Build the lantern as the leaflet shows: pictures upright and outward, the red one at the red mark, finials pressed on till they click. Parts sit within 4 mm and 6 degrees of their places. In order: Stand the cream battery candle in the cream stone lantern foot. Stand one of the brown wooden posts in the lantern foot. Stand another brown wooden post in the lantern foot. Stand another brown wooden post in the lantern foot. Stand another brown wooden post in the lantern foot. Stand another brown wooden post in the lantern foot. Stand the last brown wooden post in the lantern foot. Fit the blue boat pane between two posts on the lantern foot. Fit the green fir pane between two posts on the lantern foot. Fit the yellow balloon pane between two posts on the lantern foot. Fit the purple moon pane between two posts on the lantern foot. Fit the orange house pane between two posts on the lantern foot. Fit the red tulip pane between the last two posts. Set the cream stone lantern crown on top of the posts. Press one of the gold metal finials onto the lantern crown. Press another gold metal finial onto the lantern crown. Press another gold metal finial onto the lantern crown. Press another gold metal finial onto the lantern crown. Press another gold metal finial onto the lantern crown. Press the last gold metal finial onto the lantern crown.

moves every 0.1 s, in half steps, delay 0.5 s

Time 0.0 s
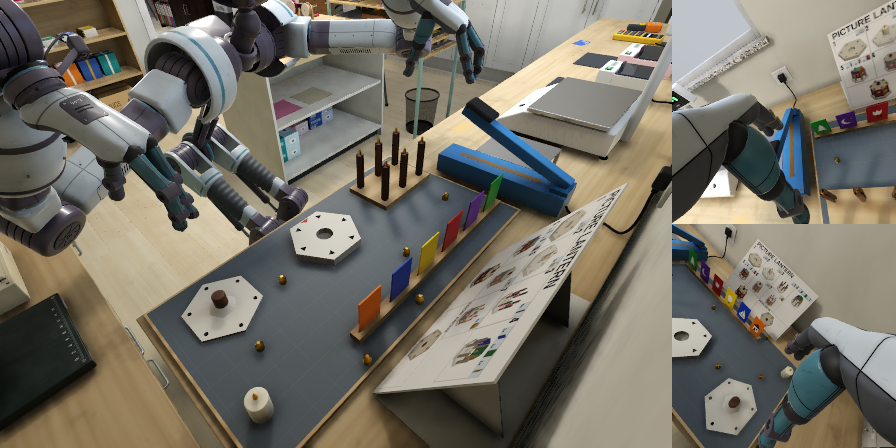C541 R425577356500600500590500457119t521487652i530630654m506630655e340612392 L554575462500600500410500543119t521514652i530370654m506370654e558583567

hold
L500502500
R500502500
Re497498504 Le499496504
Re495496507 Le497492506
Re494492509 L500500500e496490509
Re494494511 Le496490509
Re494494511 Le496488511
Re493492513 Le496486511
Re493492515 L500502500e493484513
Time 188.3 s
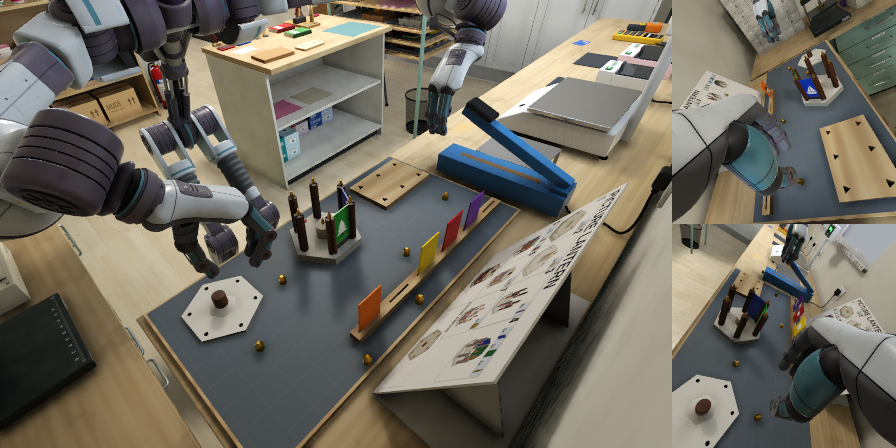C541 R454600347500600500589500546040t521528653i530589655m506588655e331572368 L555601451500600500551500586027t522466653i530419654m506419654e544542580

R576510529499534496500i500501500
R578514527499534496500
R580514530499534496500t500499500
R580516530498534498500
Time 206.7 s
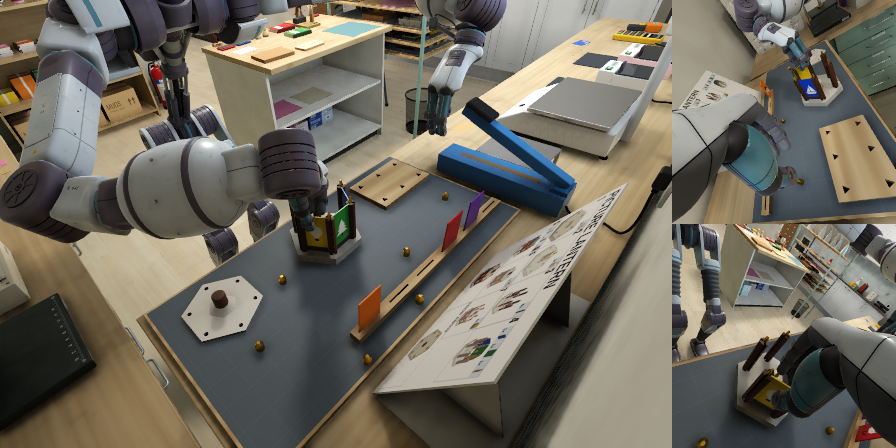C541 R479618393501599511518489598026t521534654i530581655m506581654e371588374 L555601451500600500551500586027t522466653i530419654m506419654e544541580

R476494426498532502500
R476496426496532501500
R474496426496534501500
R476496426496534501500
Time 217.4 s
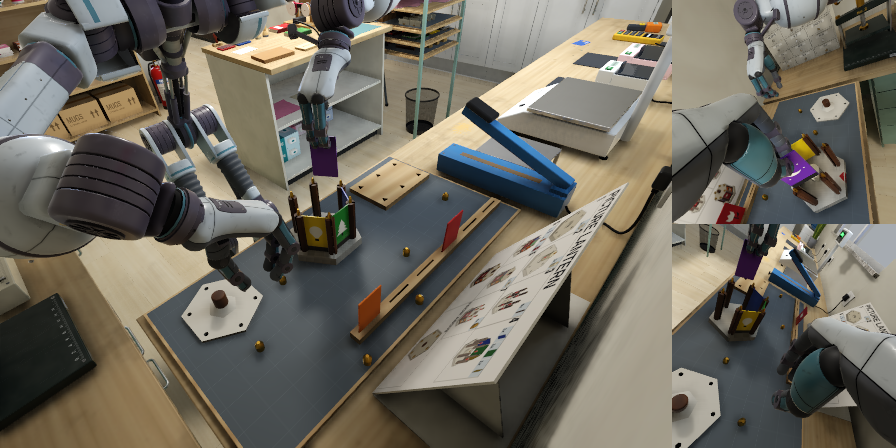C541 R462603342500600500582500557026t521534654i530581655m506581654e344574368 L485590421498600490523510597000t522454652i531437654m506437654e544525553

L500510500500500498500
L500510500
L500510500
L500510500
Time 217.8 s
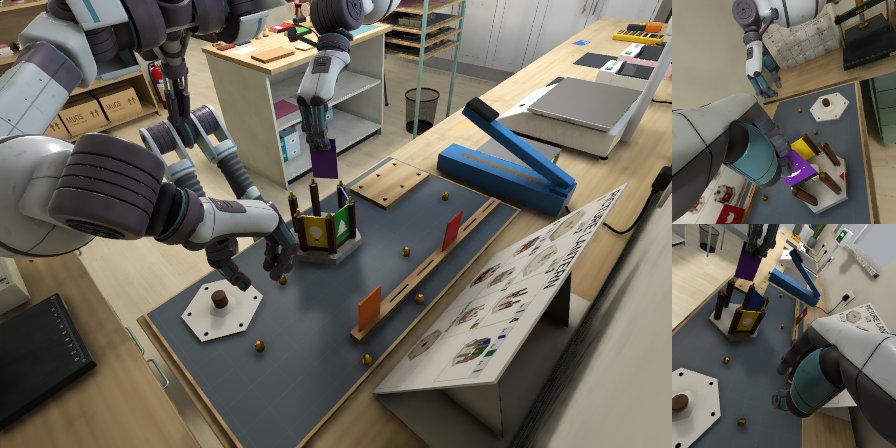C541 R462603342500600500582500557026t521534654i530581655m506581654e344574368 L485592420498599490524510597000t522454652i531437654m506437654e544526552

L500506500
hold
hold
hold
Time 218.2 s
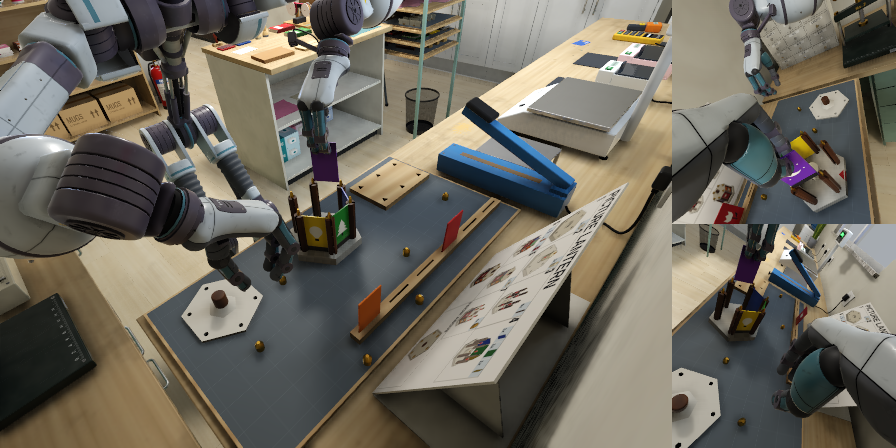C541 R462603342500600500582500557026t521534654i530581655m506581654e344574368 L485594420499599490524510597000t522454652i531437654m506437654e544527552

hold
L500500498
L500502498
hold
L500504500
L500506500
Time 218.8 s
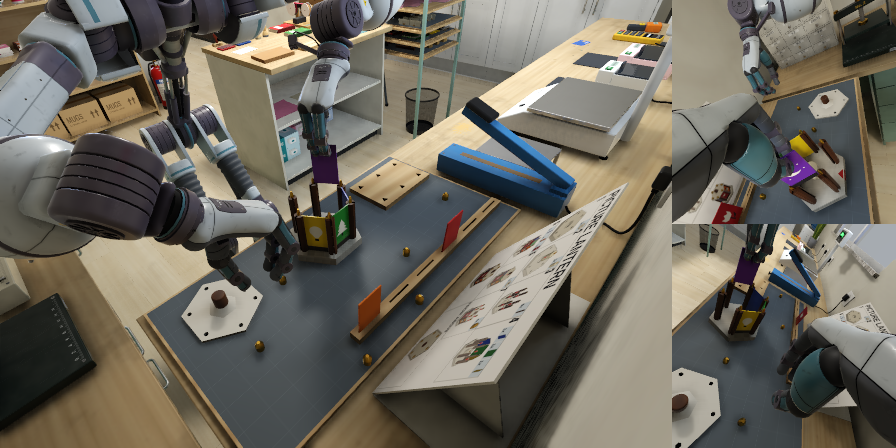C541 R462603342500600500582500557026t521534654i530581655m506581654e344574368 L485595420499599490524510597000t522454652i531437654m506437654e544527552

L500508500
L500508500
L500508500
L500510500
L500510500
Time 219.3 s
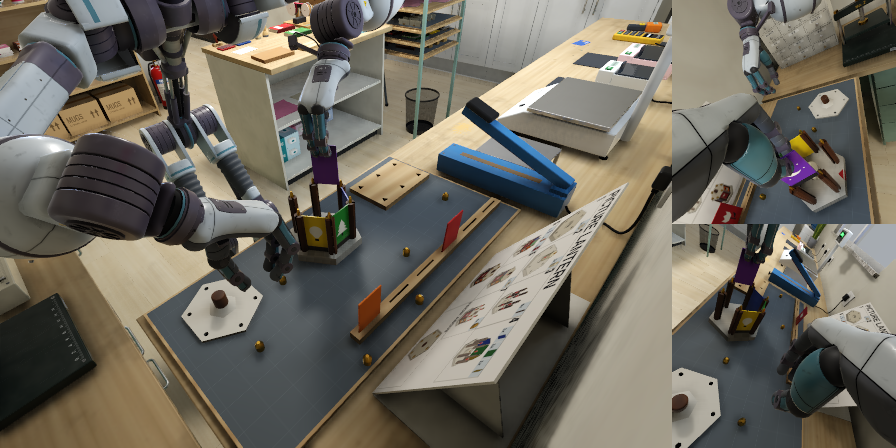C541 R462603342500600500582500557026t521534654i530581655m506581654e344574368 L485595420499599490524510597000t522454652i531437654m506437654e544527552

L500512500
L500512500
L500512500e500502498
L500512500e500502498
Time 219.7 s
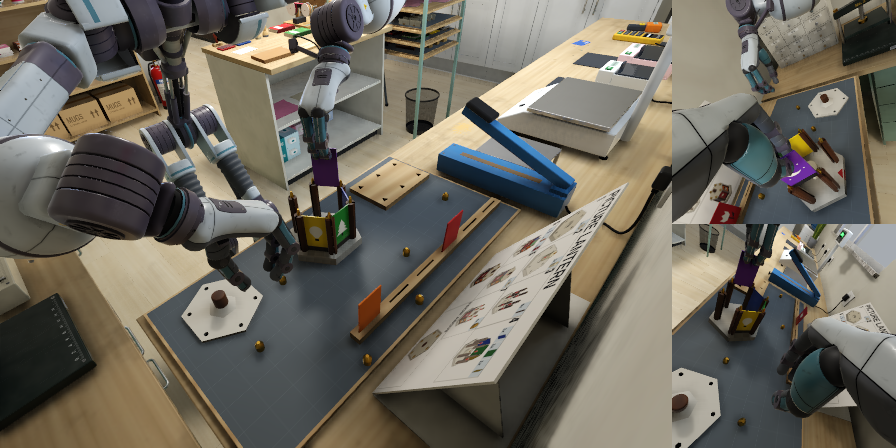C541 R462603342500600500582500557026t521534654i530581655m506581654e344574368 L485597420499599490524510597000t522454652i531437654m506437654e545529551

L500512500e500502498
L500512500e500504498
L500510500
L500512500
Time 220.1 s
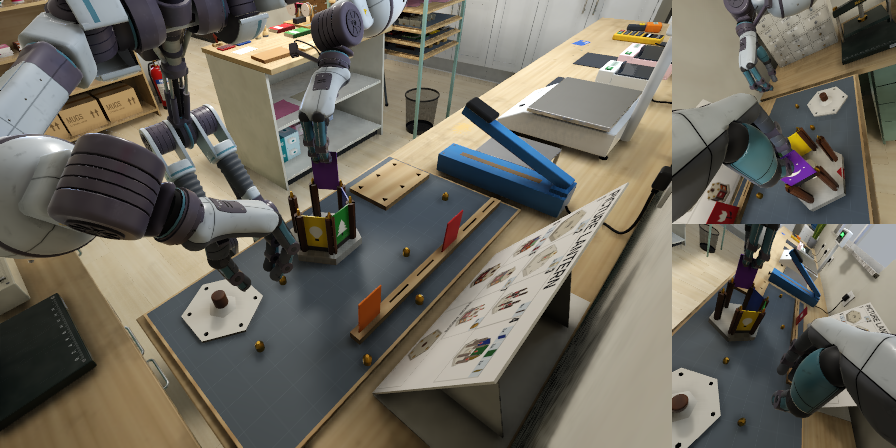C541 R462603342500600500582500557026t521534654i530581655m506581654e344574368 L485599420499599490524510597000t522454652i531437654m506437654e545530551

L500512500
L500512500
L500512500
L500512500
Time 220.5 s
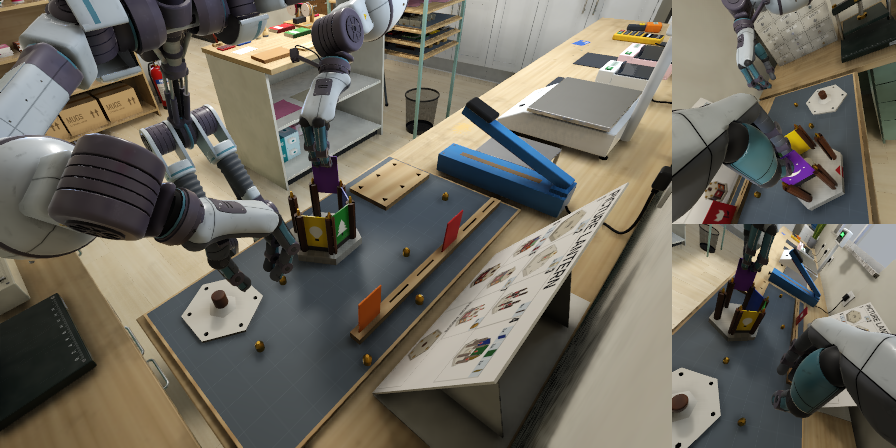C541 R462603342500600500582500557026t521534654i530581655m506581654e344574368 L485602420499599490524510597000t522454652i531437654m506437654e545530551

L500510500
L500510500
L500512500
L500512500
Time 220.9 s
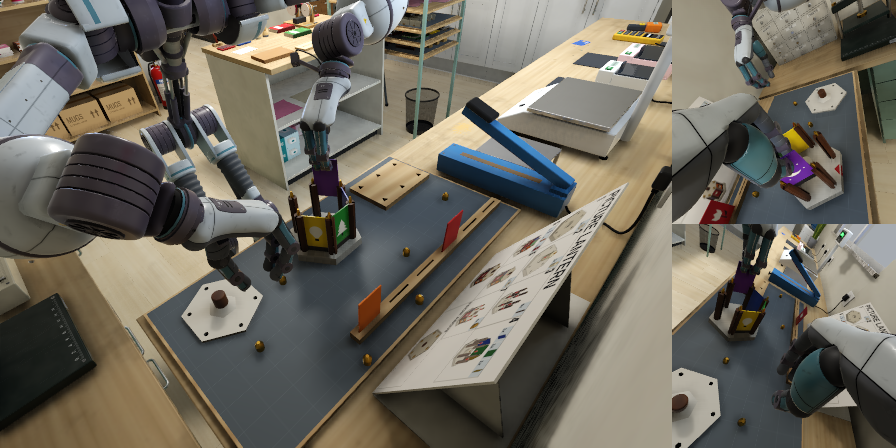C541 R462603342500600500582500557026t521534654i530581655m506581654e344574368 L485604420499599490524510597000t522454652i531437654m506437654e545532550

L500512500
L500512500
L500514500
L500512500
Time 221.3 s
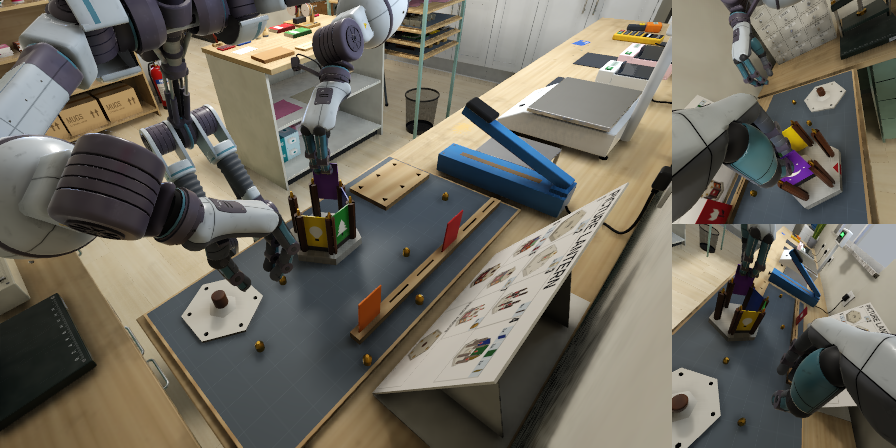C541 R462603342500600500582500557026t521534654i530581655m506581654e344574368 L485606420499599490524510597000t522454652i531437654m506437654e545533550

L500512500
L500510500
L500512500
L500512500e500500498
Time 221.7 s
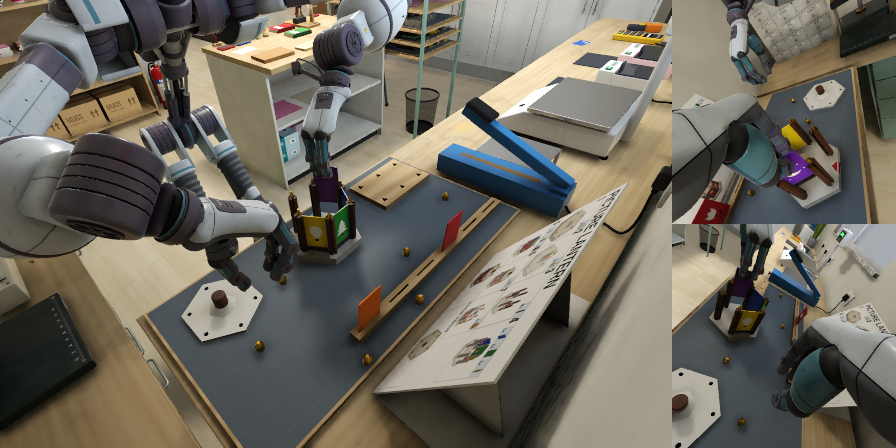C541 R462603342500600500582500557026t521534654i530581655m506581654e344574368 L485609420499599490524510597000t522454652i531437654m506437654e545535550

L500512502
L500512500
L500510500
L500512500
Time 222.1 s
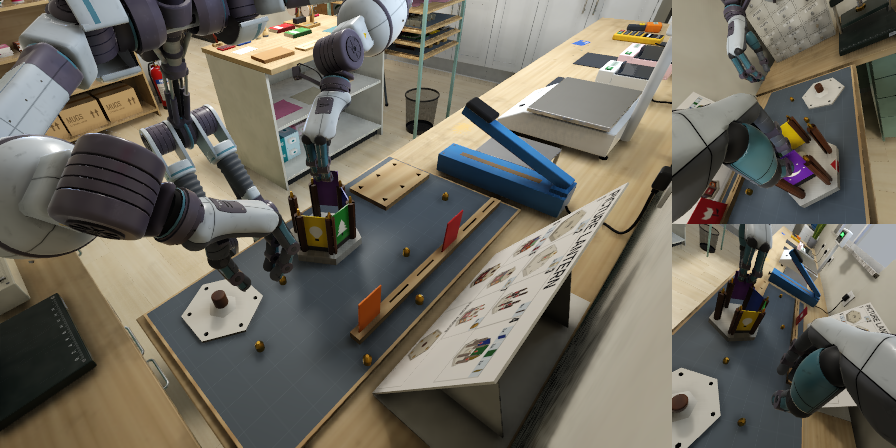C541 R462603342500600500582500557026t521534654i530581655m506581654e344574368 L485611420499599490524510597000t522454652i531437654m506437654e545536550

L500512500
L500512500
L500512500
L500512502
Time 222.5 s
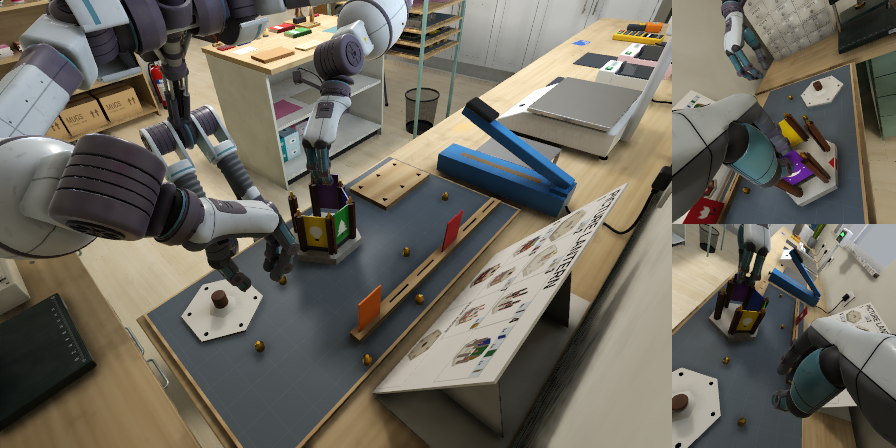C541 R462603342500600500582500557026t521534654i530581655m506581654e344575368 L485614420499599490524510597000t522454652i531437654m506437654e545537549

L500512500
L500512500
L500512500
L500512500
